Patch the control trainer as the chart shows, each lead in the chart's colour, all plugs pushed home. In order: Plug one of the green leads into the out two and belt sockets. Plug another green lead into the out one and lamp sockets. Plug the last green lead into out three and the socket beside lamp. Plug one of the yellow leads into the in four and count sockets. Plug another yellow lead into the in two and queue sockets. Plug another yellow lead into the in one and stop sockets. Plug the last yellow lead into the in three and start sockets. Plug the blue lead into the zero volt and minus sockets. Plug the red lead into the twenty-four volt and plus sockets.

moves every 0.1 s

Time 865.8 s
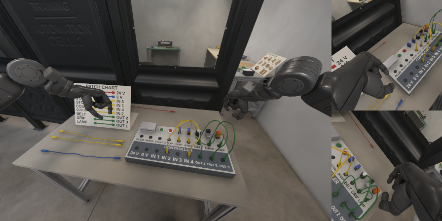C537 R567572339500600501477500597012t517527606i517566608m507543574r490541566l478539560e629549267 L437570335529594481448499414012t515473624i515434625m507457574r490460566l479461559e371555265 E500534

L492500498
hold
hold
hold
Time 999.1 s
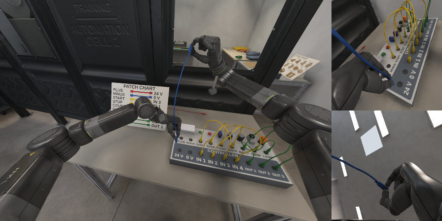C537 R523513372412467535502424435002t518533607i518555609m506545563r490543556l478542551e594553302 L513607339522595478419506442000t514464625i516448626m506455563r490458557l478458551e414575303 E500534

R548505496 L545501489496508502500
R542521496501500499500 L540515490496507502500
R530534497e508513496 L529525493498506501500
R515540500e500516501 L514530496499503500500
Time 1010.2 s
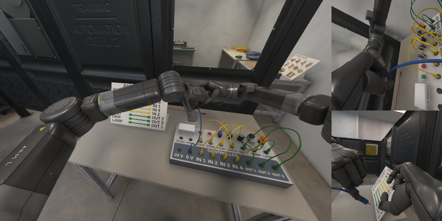C537 R539570369420557482444440557013t517527607i517566608m506543571r490541561l479539555e607543293 L534573352511588546409527468000t515464624i517448626m506455563r490458556l478458551e431553310 E500534

R505489533499530509500r500500502l500500502 L501529506475497497500
R509491529498531508500i500500499r500500502l500500502 L501531506473497497500
R517492523497531506500m500500501r500500502 L500533506473497497500
R525493516497531504500r500500502l500500502 L500532506473497498500
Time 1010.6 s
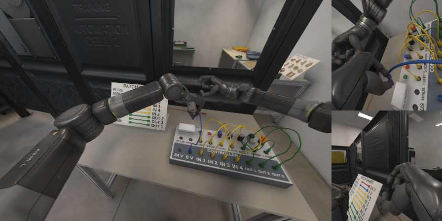C537 R543565385413547518481437575012t517528607i518566608m506544574r490541565l478539559e613546287 L534587353513599510412516456000t515464624i517448626m506455563r490458556l478458551e435560310 E500534

R532495505496530502500r500499501 L500533506475497498500
R536497493496528499500r500499501 L501535505477498498500e520518499
R537498483496525497500 L501537504480498498500
R537500472496523492500 L500541503483498498500
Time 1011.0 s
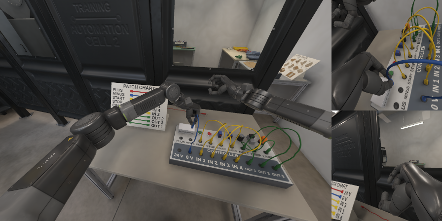C537 R555564386424548544508440580012t517528607i518566607m506544574r490540566l478539560e624553274 L535599355516597482413505450000t515464624i517448626m506455563r490458556l478458551e442568310 E500534

R537502463495522487500 L499544502488498499500
R531500459493520481500 L498539501493499499500
R523501460490516479500 L499528500
R512503464486511478500 L498515500
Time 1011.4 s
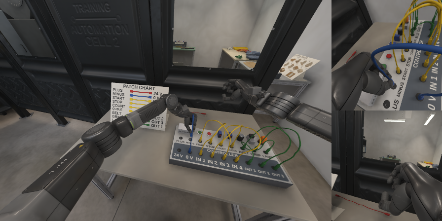C537 R570566374449563558520443580012t517528607i518566607m506544574r490540566l478539560e632556259 L535615355518593468414499449000t515464624i517448626m506455563r490458556l478458551e446576308 E500534

R504507468482505478500
R496508470480499479500 L499500500
R492507469479494480500
R490506468479490482500
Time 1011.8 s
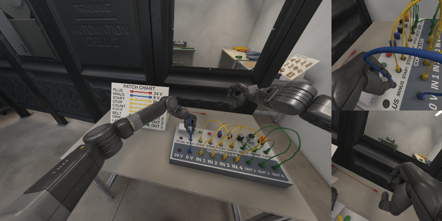C537 R572570359475588540509461592012t517528607i518566607m506544574r490540566l478539560e633551258 L535617356518593468414499449000t515464624i517448626m506455563r490458556l478458551e447577308 E500534

R488503466480488483500
R487502465480486484500
R486502467481486485500
R488502472483488488500
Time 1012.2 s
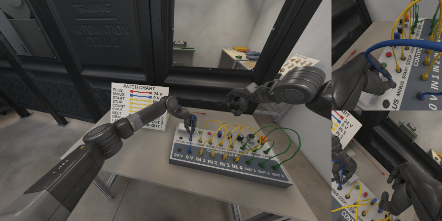C537 R569572347489598516489483598012t517528607i518566607m506544574r490540566l478539560e631547261 L535617356518593468414499449000t515464624i517448626m506455563r490458556l478458551e447577308 E500534

R490501479487491490500
R494500487492495494500
hold
hold
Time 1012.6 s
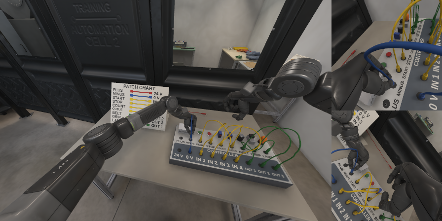C537 R567573339500600500477500597012t517528607i518566607m506544574r490540566l478539560e629545264 L535617356518593468414499448000t515464624i517448626m506455563r490458556l478458551e447577308 E500534

hold
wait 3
R499499500
hold
hold
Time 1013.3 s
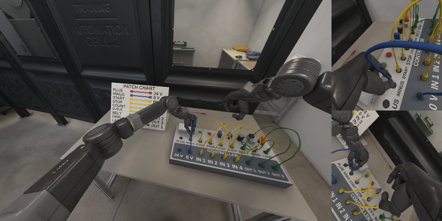C537 R567573339500600500478500597012t517528607i518566607m506544574r490540566l478539560e629545264 L535617356518593468414499449000t515464624i517448626m506455563r490458556l478458551e447577308 E500534

hold
L499501498503500501500
L499502498505500502500
L499504498505500502500
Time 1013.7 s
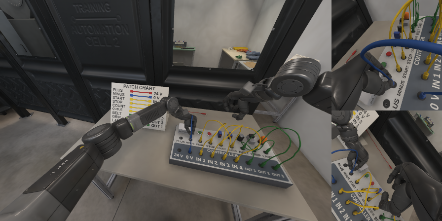C537 R567573340500600500478500597012t517528607i518566607m506544574r490540566l478539560e629545264 L535618355517594472414499449000t515464624i517448626m506455563r490458556l478458551e446577308 E500534

L499504499
L499505499
L499505499
L499505499
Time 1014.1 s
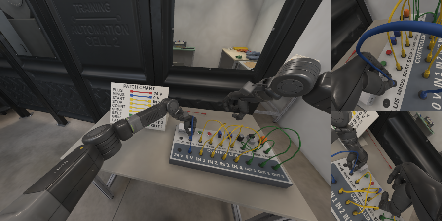C537 R567573340500600500478500597012t517528607i518566607m506544574r490540566l478539560e629545264 L535620356516595473414500448000t515464624i517448626m506455563r490458556l478458551e446578308 E500534

L499505498
hold
L499502499
hold
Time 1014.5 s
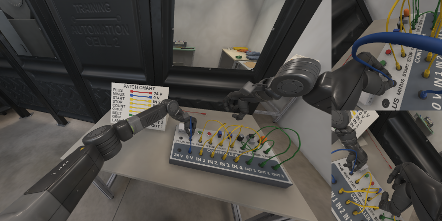C537 R567573340500600500478500597012t517528607i518566607m506544574r490540566l478539560e629545265 L535621356516595473414500448000t515464624i517448626m506455563r490458556l478458551e446579308 E500534

hold
hold
hold
hold
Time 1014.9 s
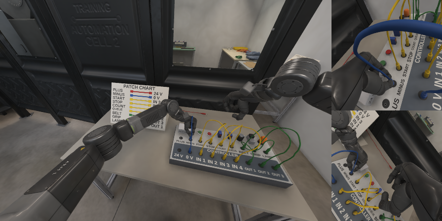C537 R567573340500600500478500597012t517528607i518566607m506544574r490540566l478539560e629545265 L535621356516595473414500448000t515464624i517448626m506455563r490458556l478458551e446579308 E500534

hold
L498504498t501486496i502514495r500499500
L497507498t502485495i503515494
L496509498i503516493e498502499
L497510499t502484495e499502499
